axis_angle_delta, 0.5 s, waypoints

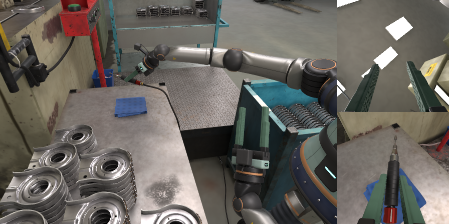R 626 -671 955, 63 -41 -66, -58 -81 -5, 22. L 307 -131 1109, -23 -66 72, 60 -68 -43, 50. Camera 596 308 1456, -13 -80 -59, -99 16 0

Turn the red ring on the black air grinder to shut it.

right position: 0.7 -1.2 -0.2; rotation: -0.75 0.01 -0.66 3.2; gripper: 0.0
left position: 0.0 0.0 0.0; rotation: -0.35 -0.55 -0.75 0.1
